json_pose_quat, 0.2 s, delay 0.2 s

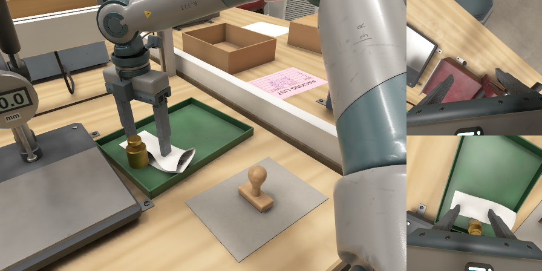R 434 -623 24, -3 1 -100, -92 39 3, 85. L 678 -80 245, 0 0 -100, 0 100 0, 128. Camera 213 -121 409, 16 -81 -57, -98 -17 -3
{"right": {"position": [0.434, -0.623, 0.024], "rotation": [0.011, 0.553, -0.833, -0.010], "gripper": 0.085}, "left": {"position": [0.678, -0.080, 0.245], "rotation": [0.002, 0.001, -1.000, -0.001], "gripper": 0.128}}

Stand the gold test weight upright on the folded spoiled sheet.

{"right": {"position": [0.426, -0.618, 0.029], "rotation": [-0.053, 0.561, -0.822, 0.078], "gripper": 0.067}, "left": {"position": [0.678, -0.079, 0.245]}}
